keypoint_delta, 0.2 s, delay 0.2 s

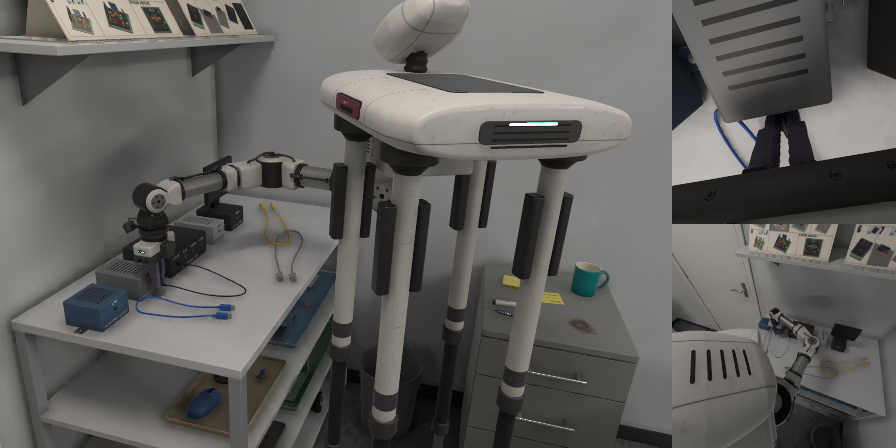R -424 644 1212, 1 100 0, 26 0 97, 9. Base. Camera 686, 2 36 93, 100 -4 0

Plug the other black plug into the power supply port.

R492500503501500510496500491 B500500500
